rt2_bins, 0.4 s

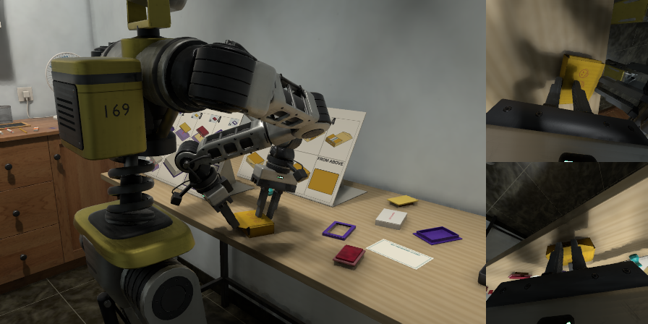R 252 31 31, 48 -14 -87, 28 96 0, 16. L 338 4 39, -28 9 -96, -91 28 30, 21. Base. Camera -330 -755 461, 60 76 -27, 78 -62 -1

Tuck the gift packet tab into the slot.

0 130 128 128 128 128 128 218 128 128 128 128 128 128 205 128 128 128
